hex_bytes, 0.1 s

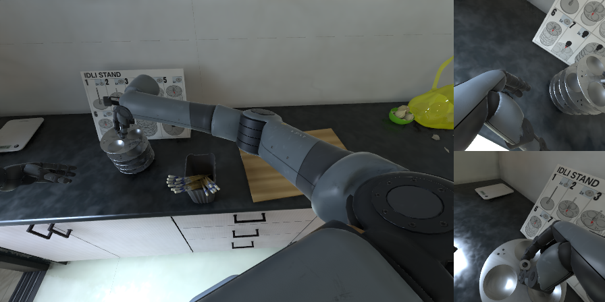R -376 476 480, -33 88 -35, -62 8 78, 5, tips 16 29 123, 24 56 125, 6 45 63, -14 43 56. L -499 506 317, 81 57 15, 52 -56 -64, 96, tips 17 13 122, 29 -106 123, 6 -107 125, -18 -107 121. Camera 655, 0 77 64, 100 0 0

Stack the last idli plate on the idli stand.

7F580981F8108067D0FFF800800800800800800800800800800800800800800800800800800000800800800800800800800800800800800800
